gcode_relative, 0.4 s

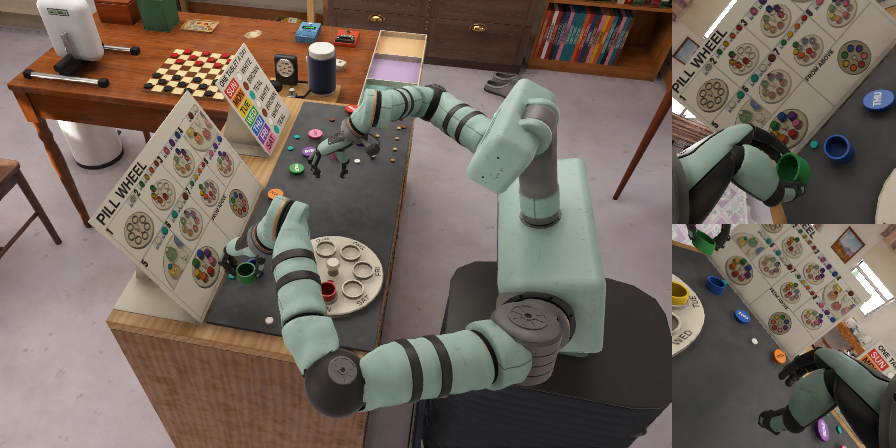R 538 -195 96, 0 0 -100, 99 14 0, 45, tips 13 11 105, 17 68 105, 3 68 105. L 634 122 86, 1 0 -100, -100 1 -1, 31, tips 12 -18 104, 18 -62 105, 4 -61 105. Camera 325 713 881, 15 -68 -72, -98 -22 1

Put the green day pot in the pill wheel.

T1 G91 G1 X0.0 Y0.0 Z0.0 A0.0 B0.0 C0.0 S45.3
T2 G91 G1 X-58.4 Y-67.5 Z5.4 A0.2 B0.3 C-1.6 S16.2
T2 M100 (thumb) 0.3 -0.6 0.2
T2 M100 (index) -0.5 0.0 0.4
